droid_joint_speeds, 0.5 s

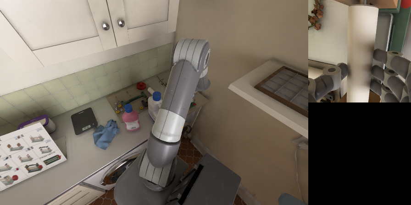R joints 70 38 -13 105 45 42 62, 267 -571 126, 41 -15 -90, -86 27 -43, 37, tips 0 -31 175, 30 29 178, 0 29 178, -30 29 178. Torso joints 905. Base. Head -49 49. Camera -8 97 861, 43 -49 -76, -75 -66 0

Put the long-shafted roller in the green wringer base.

[0.05, 0.12, 0.06, -0.01, 0.14, -0.09, -0.11, 0.86, 0.000, 0.000, 0.000, 0.000, 0.000, 0.000, 0.000, 0.000, 0.000, 0.000, 0.000, 0.000, 0.000, 0.000, 0.000, 0.000, 0.00, 0.00]
